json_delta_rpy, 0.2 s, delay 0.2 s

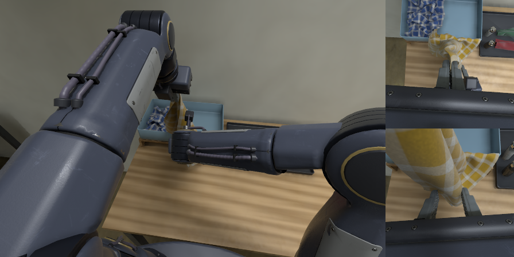R 447 85 236, 64 9 -77, 14 -99 0, 40. L 450 121 442, 50 -2 -87, -3 -100 0, 2. Base. Head 8 45. Camera 52 12 726, 70 10 -71, 14 -99 0

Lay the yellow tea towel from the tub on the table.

{"right": {"position": {"x": -12.1, "y": -11.7, "z": 7.2}, "rotation": {"roll": 0.0, "pitch": -0.3, "yaw": 0.9}, "grip": 0.41}, "left": {"grip": 0.00}}
